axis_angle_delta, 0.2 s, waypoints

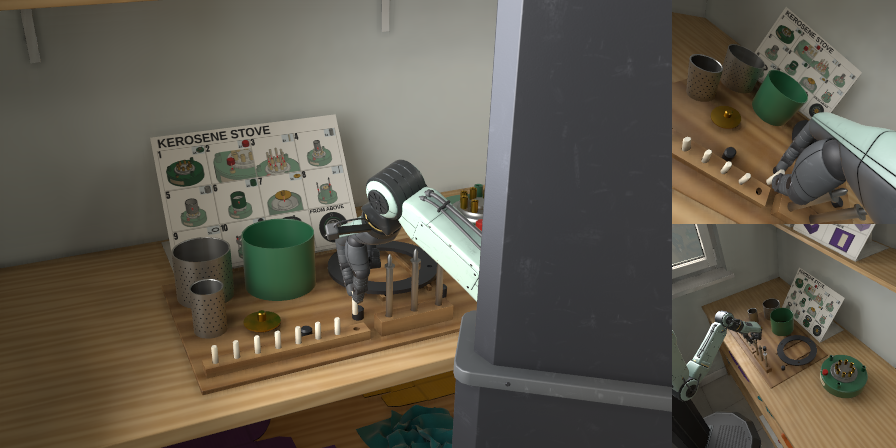R 302 338 98, 0 1 -100, 84 54 0, 0, tips 19 44 148, 22 68 150, 8 53 82, -14 49 73. Base. Camera -787 89 721, 88 23 -41, 24 -97 -2

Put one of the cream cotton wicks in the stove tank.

position: 3.2 1.7 3.7; rotation: -0.08 0.13 -0.99 1.5; thumb: 0.1 0.9 -0.3; index: 0.1 -0.8 -0.3; middle: 0.0 0.0 -0.3; ring: 0.0 0.1 -0.2
base: 0.0 0.0 0.0
